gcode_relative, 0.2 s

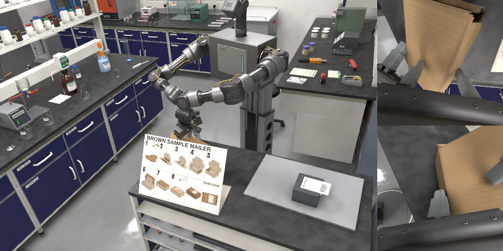R 439 2 954, 20 62 -76, 96 3 28, 0. L 551 15 1010, -12 -27 -96, 99 3 -13, 69. Base. Camera 1415 1117 1995, -53 -65 -54, -73 68 -9

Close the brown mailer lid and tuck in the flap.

T1 G91 G1 X0.0 Y0.0 Z0.0 A0.0 B0.0 C0.0 S0.7
T2 G91 G1 X-0.3 Y0.5 Z-0.6 A-0.1 B0.2 C0.0 S69.0
